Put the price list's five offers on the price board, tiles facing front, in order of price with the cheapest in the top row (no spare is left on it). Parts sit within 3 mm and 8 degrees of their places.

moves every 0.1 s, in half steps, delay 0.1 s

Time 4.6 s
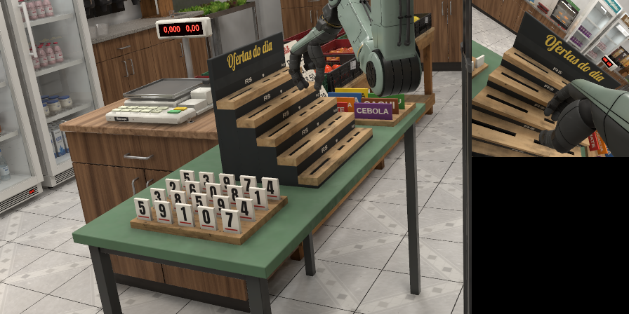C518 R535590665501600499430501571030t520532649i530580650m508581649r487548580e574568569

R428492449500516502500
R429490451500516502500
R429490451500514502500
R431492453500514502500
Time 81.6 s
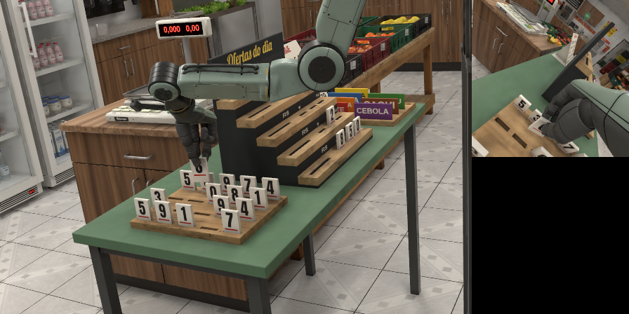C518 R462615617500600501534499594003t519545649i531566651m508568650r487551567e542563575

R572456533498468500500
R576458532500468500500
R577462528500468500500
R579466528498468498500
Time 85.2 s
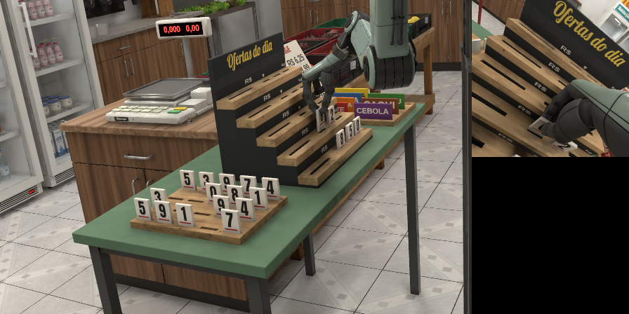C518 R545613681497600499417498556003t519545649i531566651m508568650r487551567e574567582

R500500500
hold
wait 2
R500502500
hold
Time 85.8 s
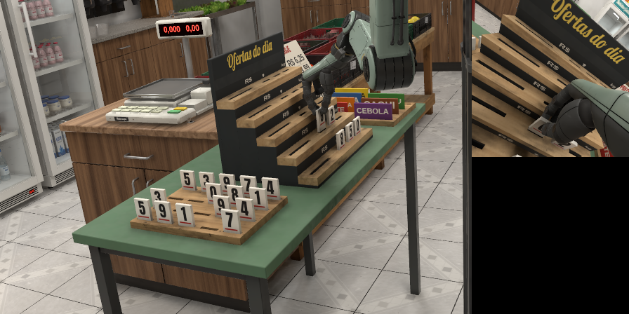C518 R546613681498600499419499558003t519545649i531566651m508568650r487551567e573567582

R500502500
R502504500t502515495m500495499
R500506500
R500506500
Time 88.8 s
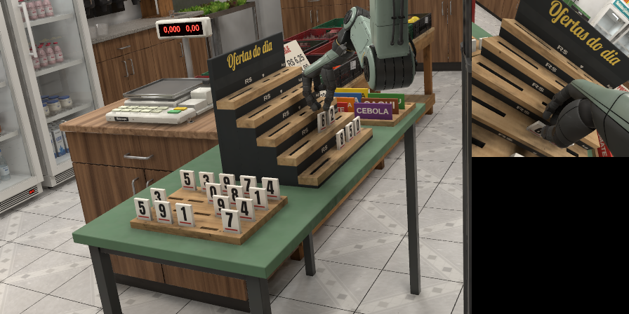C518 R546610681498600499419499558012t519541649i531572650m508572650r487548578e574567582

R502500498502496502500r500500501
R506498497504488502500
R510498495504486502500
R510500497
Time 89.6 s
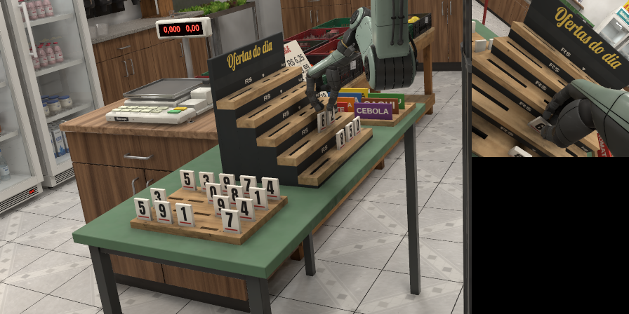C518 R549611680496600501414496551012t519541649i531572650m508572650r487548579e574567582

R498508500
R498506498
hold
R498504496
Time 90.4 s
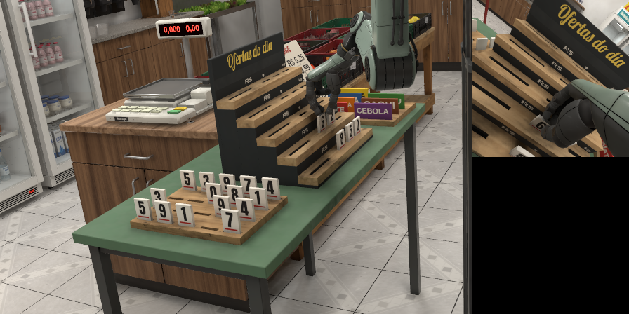C518 R548613679497600502414496551011t519541649i531572650m508570649r487548579e574567581

hold
hold
Rm500502501
hold
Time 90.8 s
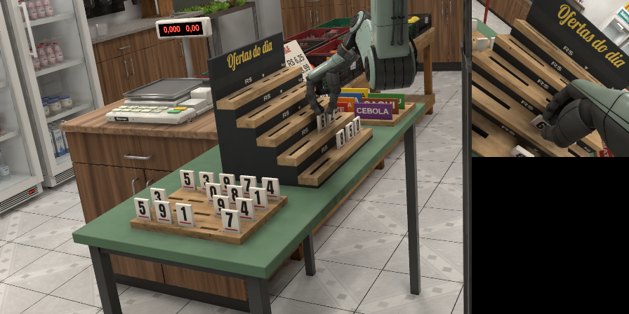C518 R549613679497600501414496551011t519541649i531572650m508571650r487548579e574567582

hold
R500498500
R500496500
R500490500
R500486500m500499500
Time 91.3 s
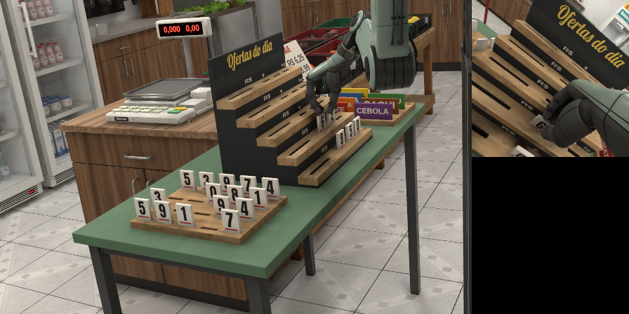C518 R549612679497600501414497551012t519541649i531572650m508572650r487548579e574567582

R500484500
R500486500
hold
hold
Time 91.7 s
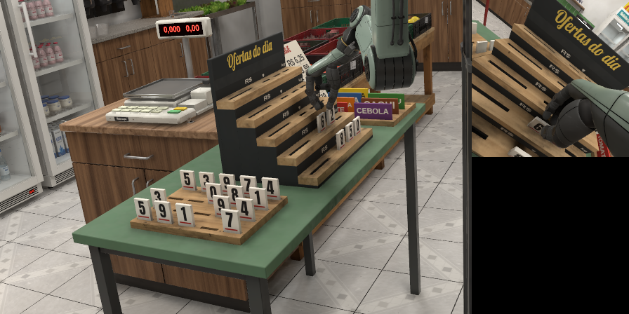C518 R549609679497600501414496551012t519541649i531572650m508571650r487548579e574567582

hold
R498498500500504500500t500497500i500503500m500503500
R498496498500506500500t500494500i500506500m500507500
R493494495500510500500t500493500i500507500m500508500
R491492491500512500500i500505500
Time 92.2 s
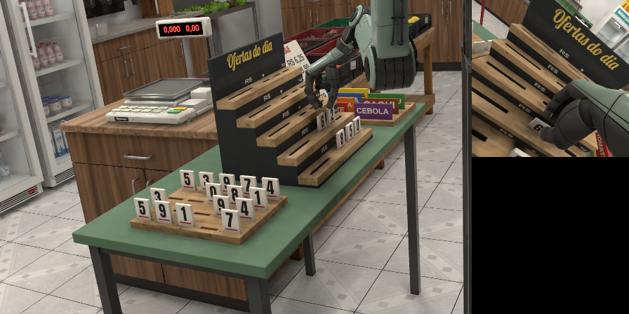C518 R548609679497600501417496555022t519536649i531577650m508578650r487548579e574567580

R484492486500516498500
R478492482500518498500
R471492475500522498500
R465492471500526498500
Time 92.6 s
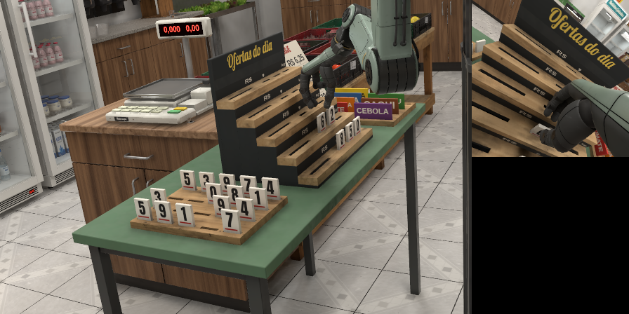C518 R543607675498600501425498566027t519533649i531579650m508580650r487548579e573568573

R456490466500528498500
R452488463500530498500
R452488461500532496500
R452488463498532496500
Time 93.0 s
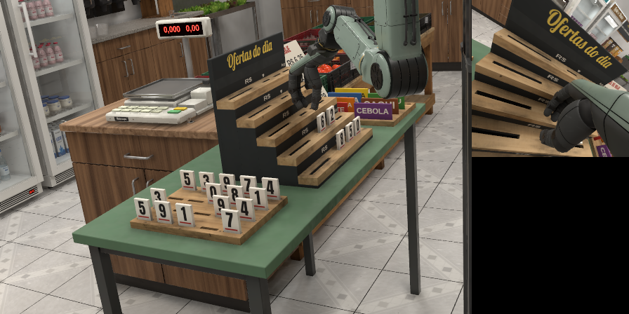C518 R535605668500600501440500580027t519533649i531579650m508580650r487548579e574568565

R454488464498532498500
R456492464498532498500
R458492460498532498500
R458494458498532500500
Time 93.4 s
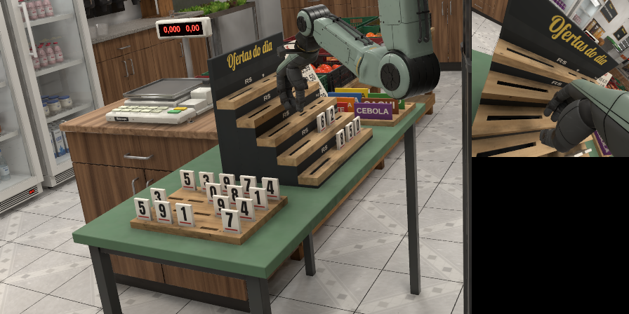C518 R524602659503600499465502593027t519533649i531579650m508580650r487548579e579567561

R459496452498532500500
R460500444498532500500
R460504440498534500500
R459508438498534502500
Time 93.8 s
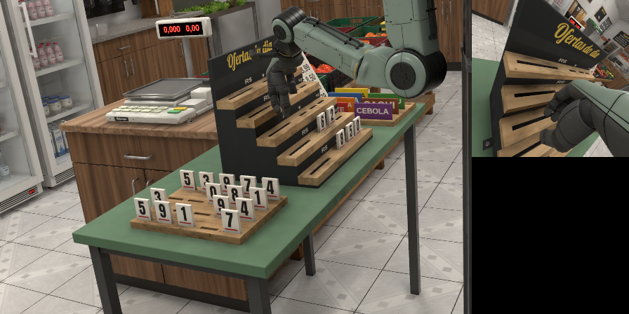C518 R516602647503600498489502599027t519533649i531579650m508580650r487548579e583567563

R461514434498532502500
R463522431498532500500
R462530427498532500500
R460534426500530502500
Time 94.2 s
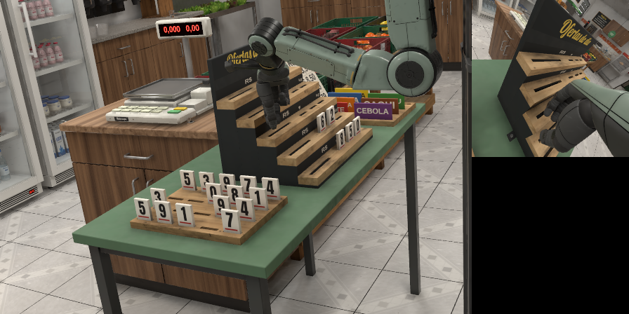C518 R507606631501600498514501599027t519533649i531579650m508580650r487548579e582567567

R457542430500530502500
R455546438498528502500
R454544446498526500500
R457540454498524500500
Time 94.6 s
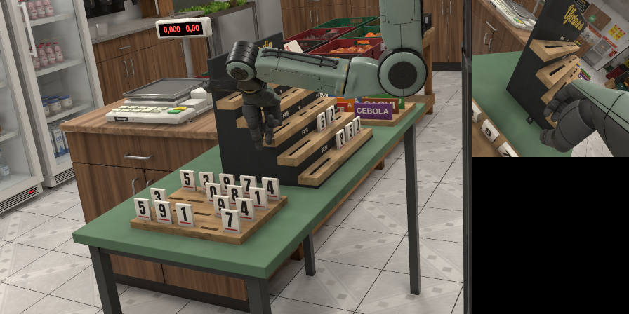C518 R498615618500600501535499594027t519533649i531579650m508580650r487548579e574568571

R460536462498520500500
R467532471496516500500
R474530479496514500500
R482530486498512500500
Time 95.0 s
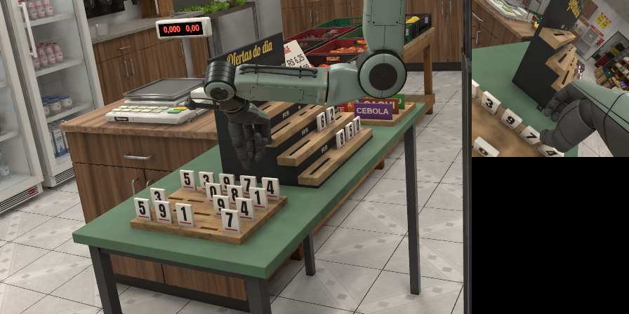C518 R491623611500600500548500588027t519533649i531579650m508580650r487548579e564567572

R489524493498508500500
R494516497498504500500
R498508498500502502500
R500502500
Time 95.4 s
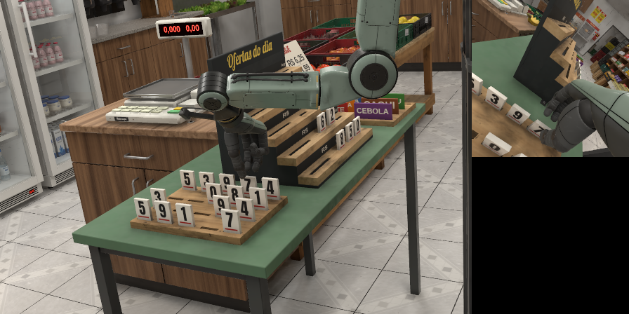C518 R489627609499600500552500586027t519533649i531579650m508580650r487548579e562567572

hold
hold
R500504500
R500508500500500498500
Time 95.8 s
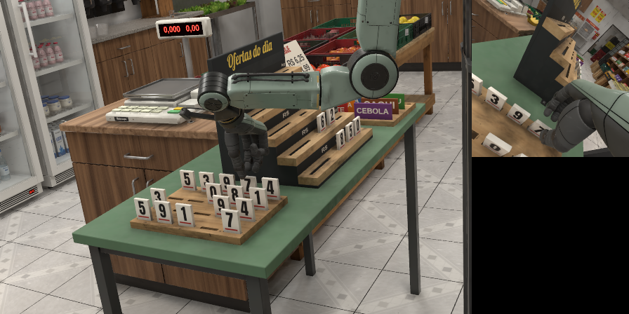C518 R489627610499600500552500586027t519533649i531579650m508580650r487548579e562567572

R502510498
R500512500502500500500
R500516500
R500516502502500498500
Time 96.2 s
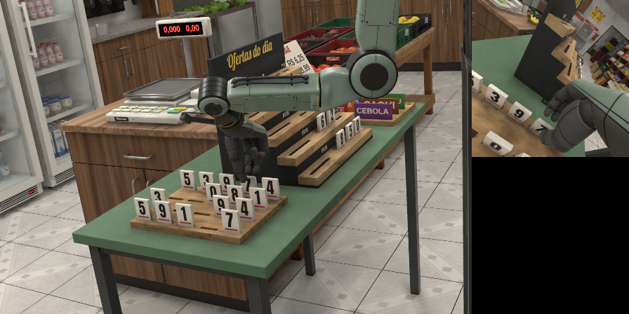C518 R489630609500600501552499586027t519533649i531579650m508580650r487548579e561567572

R500512502
R500508500
hold
hold
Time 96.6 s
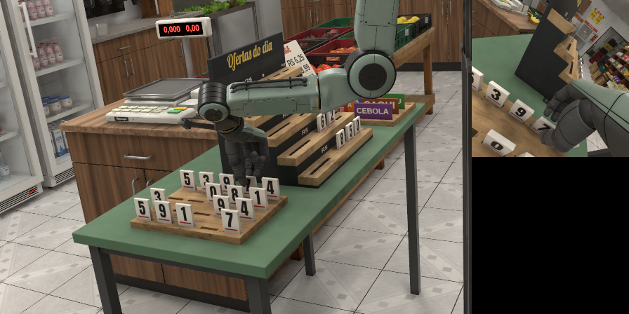C518 R489632610501600502552498586027t519533649i531579650m508580650r487548579e561567572

hold
Rt500504500i500496500m500495500
Rt500506500i500495500m500494500
Ri500495500m500494500
Rt500505500i500494500m500494499
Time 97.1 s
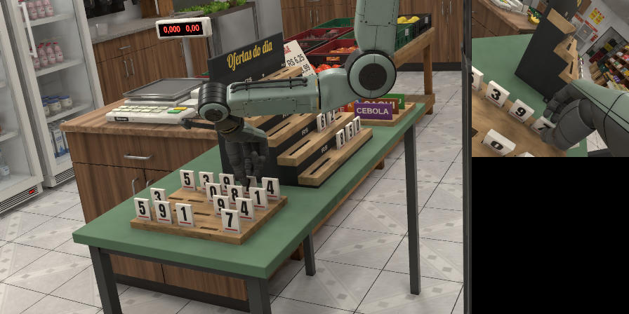C518 R489632610501600502552498586017t519538649i531575650m508574650r487548579e561567572

Rt500504500i500495500m500494499
Rt500504500i500494500m500494500
Rt500505500i500494500m500495500
Rt500505500i500494500m500495500
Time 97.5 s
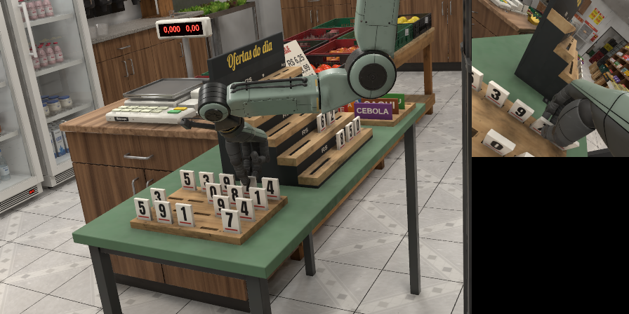C518 R489632610501600502552498586006t519543649i531568650m508567650r487548579e561567572

Rt500501499i500498499m500499499
Rt501506498i499497499m500498499r500500499
Rt501511496i499496498m500496498r500500497
Rt502514496i499495498m499494497r500500496
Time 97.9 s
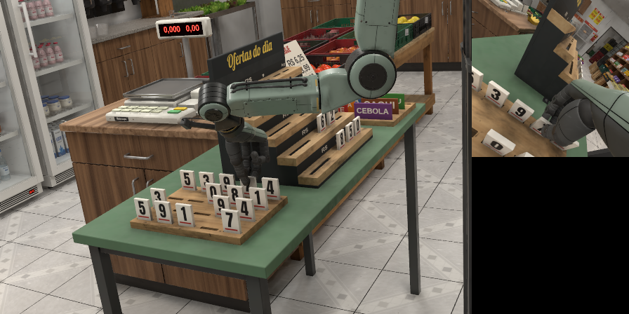C518 R489632610501600502552498586004t519543649i531567650m508567650r487548578e561567572

Ri499494498
Rm499493497r500500497
Ri499493498r500500497
Rr500500497
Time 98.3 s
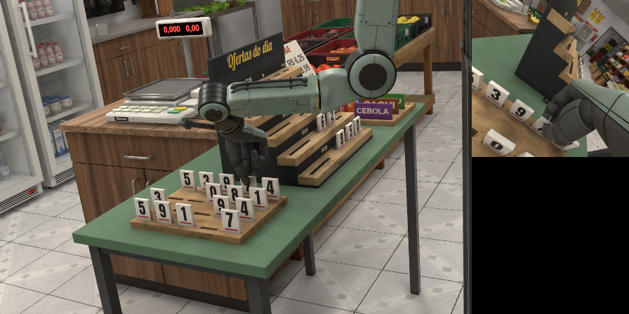C518 R489632610501600502552498586003t519544649i531567650m508566650r487548574e561567572

Rr500501497
Rr500501497
hold
R500496500m500494497r500501497
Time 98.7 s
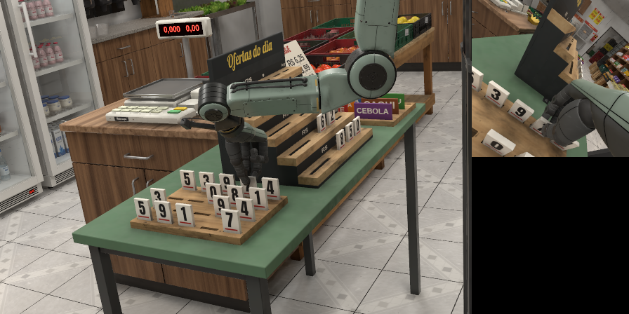C518 R489632610501600502552498586003t519544649i531566650m508566650r487549570e561567572

R500490500
R502486500
R500484498r500502499
R500480500
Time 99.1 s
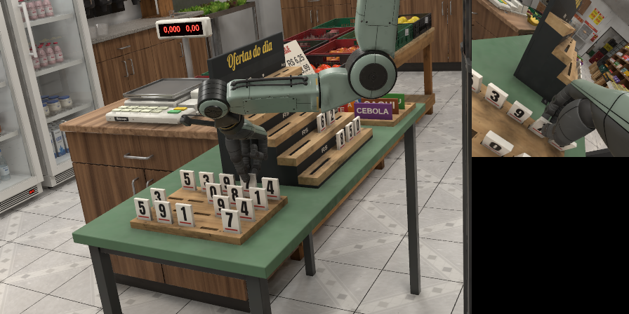C518 R489629610501600502552498586003t519544649i531566650m508566650r487551568e561567572

R500474502500496500500
R503468506500492500500
R505460512502488500500
R512452519502486500500
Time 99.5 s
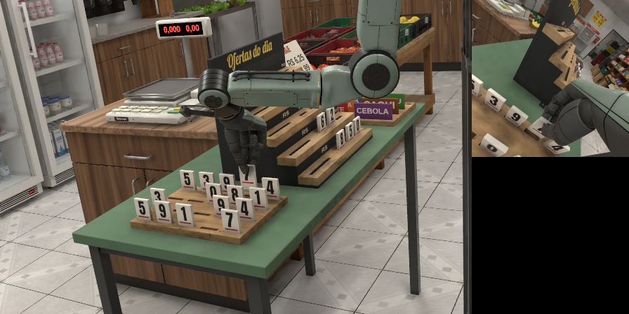C518 R490623610501600502548498588003t519544649i531566650m508566650r487552567e563567572

R517446526500482500500
R522440536500478500500
R527434548500474500500
R532436555500470500500
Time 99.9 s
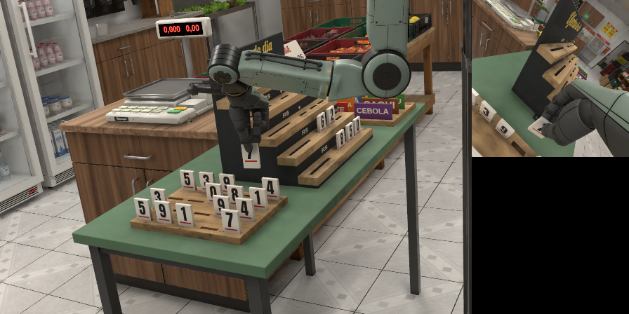C518 R494608619500600502531499595003t519544649i531566650m508566650r487552567e571568572

R538444560502468500500
R541452564502468500500
R543460568502468500500
R543470568502468500500
